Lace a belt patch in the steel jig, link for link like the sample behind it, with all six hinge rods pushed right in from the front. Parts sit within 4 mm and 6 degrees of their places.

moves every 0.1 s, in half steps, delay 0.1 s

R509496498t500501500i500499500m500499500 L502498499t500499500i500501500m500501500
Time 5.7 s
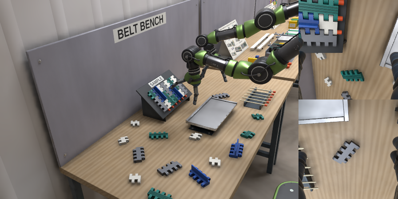C527 R584663635500600500417500556126t500425646i512574647m488574647e646577616 L533662585460588527573548451126t500575645i512426647m488426647e615613530

R491500504504502509500t500509500i500491500m500491500e513528497 L501498496501502502500t500491500i500509500m500509500
R466506510510506525500t500512500i500488500m500488500e534574490 L500498492504504507500t500488500i500512500m500512500
R446510511514516541500t500511500i500489500m500489500e544602483 L501498471505512512500t500489500i500511500m500511500
R435508504514526547500t500510499i500490499m500490499 L506498444506524516500t500489500i500511500m500511500
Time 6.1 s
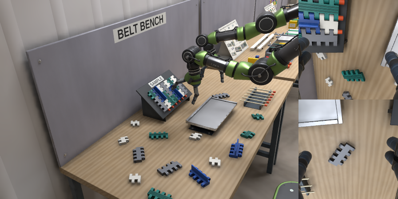C527 R580664636493600503419493558111t500435646i512563647m488563647e648581616 L533662584459587528571550451112t500565646i512436647m488436647e615614530

R453502490511534546500t500511500i500489500m500489500 L513498421502534517500t500489500i500511500m500511500
R489494472503536536500t500511500i500489500m500489500 L516500407495538517500t500489500i500511500m500511500
R525490459496536530500t500512500i500488500m500488500 L519498404490540514500t500489500i500511500m500511500
R555488448491538525500t500511500i500489500m500489500 L523498398486542513500t500489500i500511500m500511500
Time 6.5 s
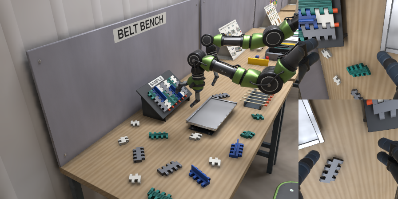C527 R573664635473596511432473568089t500446646i512552647m488552647e658599612 L534662574457583536559556441089t500554646i512447647m488447647e622622521

R585492435487540526500t500511500i500489500m500489500 L527498389479548511500t500489500i500511500m500511500
R609496423484544523500t500511500i500488500m500488500 L531500376471552509500t500489500i500511500m500511500
R627506409479544517500t500512500i500488500m500488500 L536506363462554502500t500489500i500512500m500512500
R636518399476544506500t500512500i500488500m500488500 L541514352458556495500t500488500i500512500m500512500
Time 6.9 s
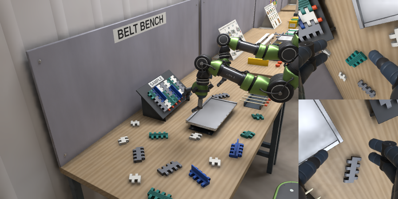C527 R586663624462592513456470585058t500462646i512537647m488537647e677620605 L538662554462585538534550420060t500539646i512462647m488462647e629628513

R635536395471540490500t500512500i500488500m500488500 L544534346455552484500t500488500i500512500m500512500
R628552391471534476500t500513500i500487500m500487500 L545554344453548473500t500487500i500513500m500513500
R620564391474528466500t500512500i500488500m500488500 L547570345456542464500t500487500i500513500m500513500
R614572389478522459500t500505499i500496499m500496499 L546578347461538461500t500496499i500503499m500503499
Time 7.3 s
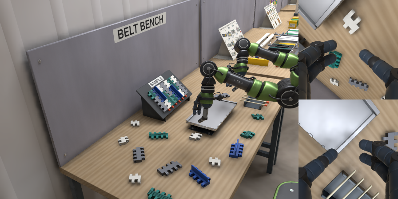C527 R607669607469595507475485596029t500477646i512522647m488522647e699633596 L546668529480595524511527404030t500524646i512477647m488477647e634631506

R612576389483520454500t500504500i500496500m500496500 L544582346464540470500t500490497i500508498m500508498
R607578390489520456500t500505498i500496499m500496499 L543582350470544482500t500496499i500503499m500503499
R599576398493522465500t500511496i500491497m500491497 L540578364475546491500t500491497i500507498m500507498
R585570413495524478500t500503499i500498499m500498499 L534570385480542499500t500502501i500501501m500501501
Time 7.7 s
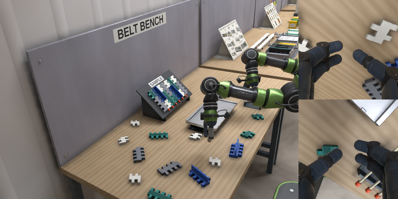C527 R623680591490599501484497599018t500482645i512517647m488517647e710636590 L552680507499599510495510401015t500516644i512483646m488483646e638633501

R562554438497520489500t500497502i500501501m500501501 L525552420485530502500t500498500i500502500m500502500
R539536463499514496500 L515536452491518504500t500503502i500498501m500498501
Lt500502501
Rt500499500 L502508492498504501500t500503501
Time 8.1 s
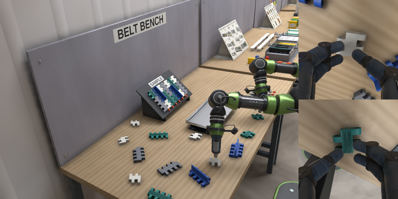C527 R635690579500600500495500600014t500484645i512515646m488515646e720638587 L557690491501600501476501403012t500514645i512485646m488485646e646636497

L502502499
hold
hold
hold
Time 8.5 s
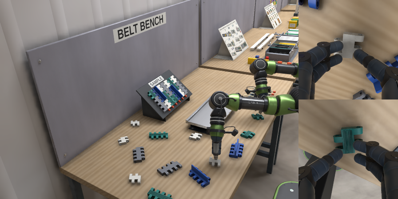C527 R635691579500600500496500600016t500483645i512516647m488516647e721638587 L557691490500600500474500403016t500517645i512484646m488484646e647636497

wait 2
R504498499 L502496501
hold
L504496501
hold
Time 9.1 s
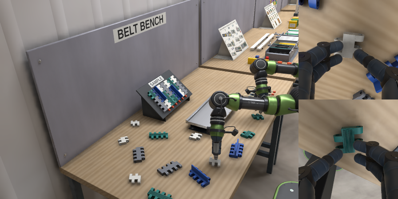C527 R636691578500600500496500600016t500483645i512516647m488516647e721638587 L557691490500600500474500403016t500517645i512484646m488484646e647636497

hold
hold
L502504501
L502510499500502500500
L502518499
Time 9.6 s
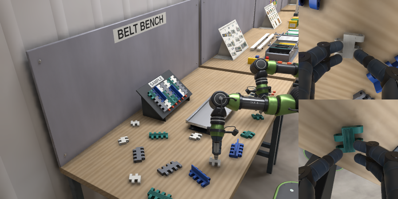C527 R636690578500600500496500600016t500483645i512516647m488516647e721638587 L557691490500600500474500403016t500517645i512484646m488484646e647636497

L502524499
L504526501
L502524501t500496500i500503500m500503500
L502516501t500495500i500504500m500504500
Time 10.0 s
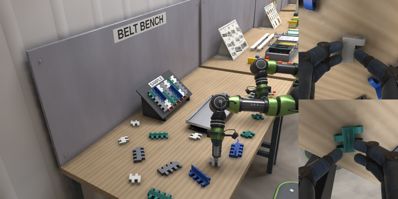C527 R636690578500600500496500600016t500483645i512516647m488516647e721638587 L557695490500600500473500404016t500517645i512484646m488484646e647636497

L502510501t500495500
L502504501t500495500i500504500m500504500
Lt500495500i500504500m500504500
R502500501 Lt500495500i500499500m500499500
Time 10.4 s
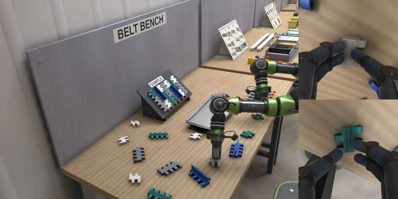C527 R636690578500600500496500600016t500483645i512516647m488516647e721638587 L557697490500600500473500404008t500512646i512487646m488487646e647636497

Lt500499500i500501500m500501500
Lt500493497i500506498m500506498
Lt500488494i500511496m500511496
Lt500484491i500514494m500514494
hold
L504496501t500484492
L505486503
L507460520500504500500
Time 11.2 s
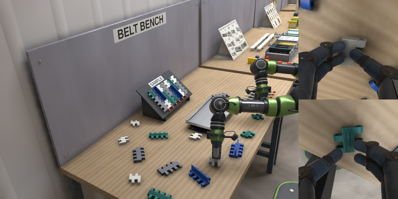C527 R636691578500600500496500600016t500483645i512516647m488516647e721638587 L557697490500600500473500404006t500510645i512487647m488487647e647636497

L512434542500506500500
L520414580500512500500
L530408613500516500500
L536422638500520500500
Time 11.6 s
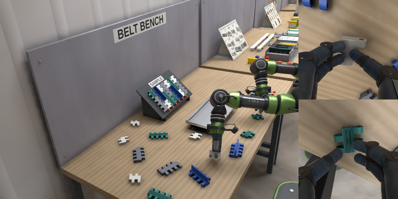C527 R636691578500600500496500600016t500483645i512516647m488516647e721638587 L558689496500600500470500405006t500510645i512487647m488487647e649636498

L539442651500522500500
L540466655500522500500
L541482658501522498500
L541492658501522498500
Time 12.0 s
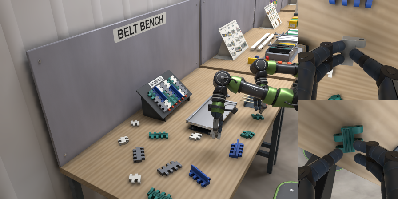C527 R636691578500600500496500600016t500483645i512516647m488516647e721638587 L563679516499600499461499408006t500510645i512487647m488487647e650636502

L539498657501522498500
L539500651502522501500
L534500637502520501500
L530502607502514499500
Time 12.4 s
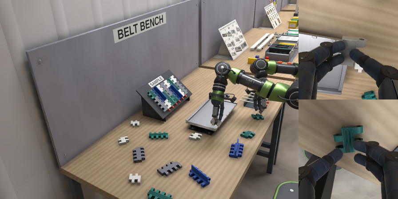C527 R636691578500600500496500600016t500483645i512516647m488516647e721638587 L569677544500600499449499414006t500510645i512487647m488487647e647635509

L520504573502510499500
L512510540
L506516518
hold
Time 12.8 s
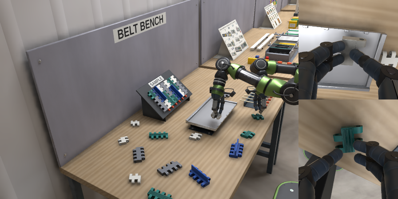C527 R636691579500600500496500600016t500483645i512516647m488516647e721638587 L573678559500600500443500418006t500510645i512487647m488487647e646633515

hold
L502502499
hold
hold
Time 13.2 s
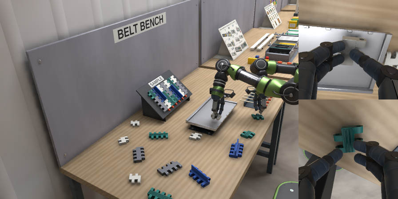C527 R636691578500600500496500600016t500483645i512516647m488516647e721638587 L573680560500600500442500418006t500510645i512487647m488487647e646633515

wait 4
L501498498
hold
hold
R501504502500502500500 L502500499
R501510502 L503502497
R501520502 L505506497
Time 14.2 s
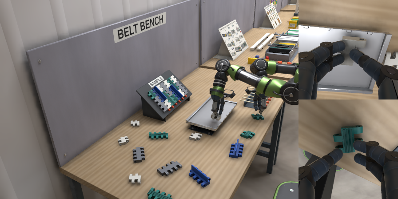C527 R636691579500600500497500600016t500483645i512516647m488516647e721638587 L573680559500600500442500418006t500510645i512487647m488487647e646633515

R501526502 L502512499
R502526501 L502516501
R502524501t500504500i500496500m500496500 L502518501
R502518501t500505500i500495500m500495500 L502516501
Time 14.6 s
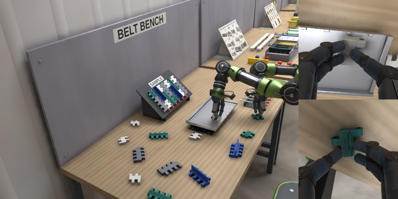C527 R636695579500600500497500600016t500483645i512516647m488516647e721638587 L573682559500600500443500418006t500510645i512487647m488487647e646634515

R502512501i500495500m500495500 L502514499
Rt500505500i500495500m500495500 L502512499
R502502499t500505500i500495500m500495500 L502510499t500484492i500513495m500513495
Rt500505500i500499500m500499500 Lt500489494i500510496m500510496
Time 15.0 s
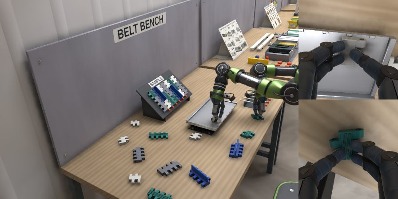C527 R636697579500600500497500600006t500488646i512511647m488511647e721638587 L573685559500600500442500418006t500510645i512487647m488487647e646634514

Rt500503498i500496498m500496498 Lt500497498i500504498m500504498
Rt500509495i500492496m500492496 Lt500503500i500500499m500500499
Rt500514492i500487494m500487494 L501500498t500504501i500499500
Rt500517492i500486494m500486494 Lm500499500
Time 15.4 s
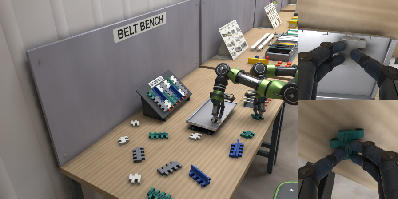C527 R636697579500600500497500600006t500488645i512511647m488511647e721638587 L573686559500600500442500418007t500512645i512488646m488488646e646634514

R502502499498500499500 Lt500503501
Lt500503500
hold
Lt500501500
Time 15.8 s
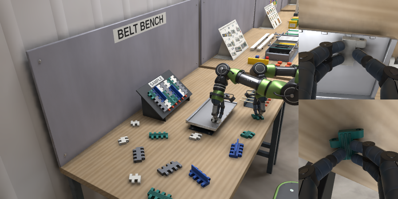C527 R636697579500600500497500600006t500488645i512511647m488511647e721638587 L573686559500600500442500418011t500515646i512487647m488487646e646634514

Lt500499500
L502494501
L502486501
L502476499499496502500t500499500
L505472497499486502500
L510474494503472505500t500503500i500497500m500497501
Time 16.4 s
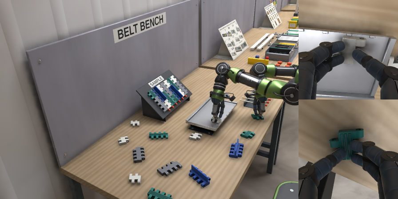C527 R636697579500600500497500600006t500488645i512511647m488511647e721638587 L573684559500600500443500418011t500515646i512487647m488487646e646634514

L515482491508456508500t500503500
L518492488518446517500m500497500
L520498487527440524500
L520500487536436528500
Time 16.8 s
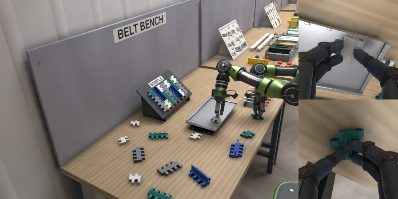C527 R636697579500600500497500600006t500488645i512511647m488511647e721638587 L575681558495600504461501408015t500517646i512484647m488485647e647634513

L521500485542432528500
L521500485548426523500
L522500485554416516500
L523500483556408506500
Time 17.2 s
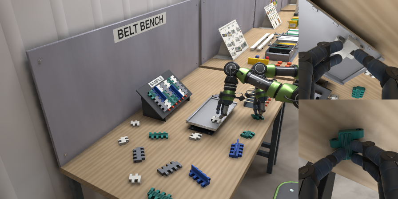C527 R636697579500600500497500600006t500488645i512511647m488511647e721638587 L577681557478596518490516402016t500517646i512484647m488484646e656637505

L523500483558400499500
L523500481557396488500
L523500481555392481500
L526498480551390472500
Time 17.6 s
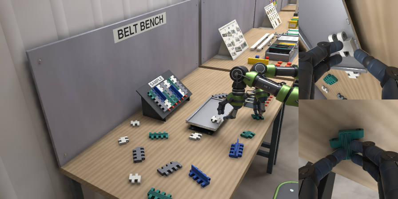C527 R636697579500600500497500600006t500488645i512511647m488511647e721638587 L581681555459586531543548424016t500517646i512484647m488484646e663638498

L527498482546390467500
L528498480542390459500
L528498480537392454500
L528498478530396448500
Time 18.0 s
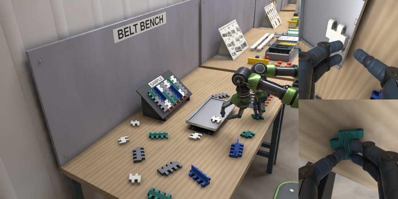C527 R636697579500600500497500600006t500488645i512511647m488511647e721638587 L584681552454584528580553471016t500517646i512484647m488484646e667638495

L528498480522402446500
L528496480512410445500
L527498482505418448500
L527498482497424450500
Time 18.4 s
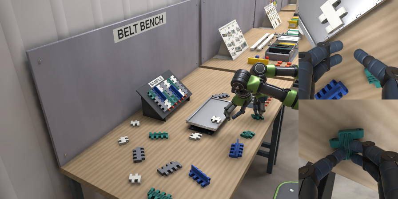C527 R636697579500600500497500600006t500488645i512511647m488511647e721638587 L589681548468593518590524535016t500517646i512484647m488484646e667638494

L527498482490430452500
R501498498 L527498484488432458500
R500490500500502500500 L527498484488430466500
R484470498500508500500 L527498484492424475500
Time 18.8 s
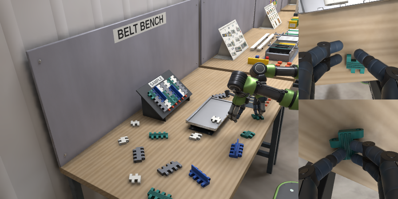C527 R636697579500600500497500600006t500488645i512511647m488511647e721638587 L594681545490599505572504569016t500517646i512484647m488484646e665638496

R457442497500516500500 L527498482495416486500
R421420494500528500500 L527498482500410494500
R386408493500542500500 L527500482501406498500
R357418492500552500500 L525500484500404500500
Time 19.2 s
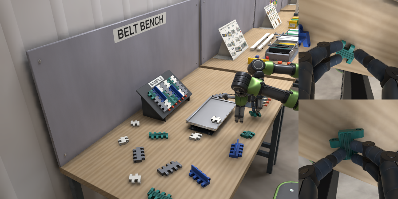C527 R630690579500600500505500600006t500488645i512511647m488511647e716637587 L598681542500600500534500594016t500517646i512484647m488484646e671638493

R341438489500558500500 L525500484499404502500
R340462489499560502500 L525502484499404502500
R343480490499558502500 L527510484501406502500
R368490490501550502500 L527524484501410502500
